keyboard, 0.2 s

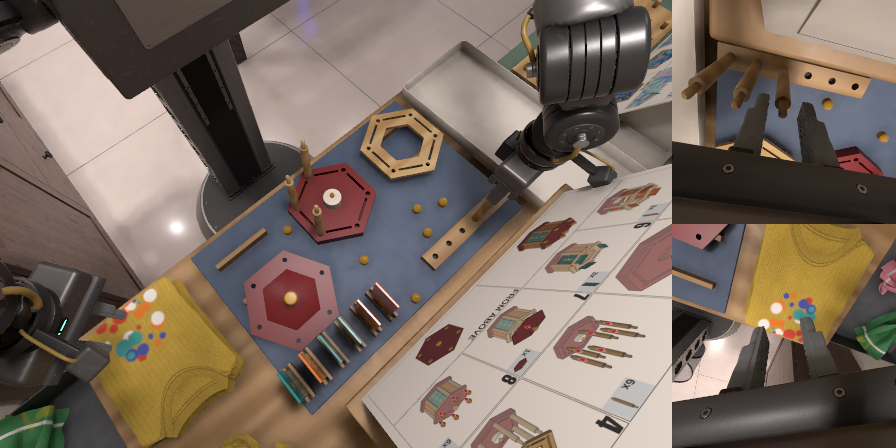R -295 463 37, 0 100 0, -23 0 -97, 31. L 277 549 273, 0 100 0, -74 0 -67, 29. Base. Camera 703, -1 93 36, 100 1 0

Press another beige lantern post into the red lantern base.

L> d1 f23
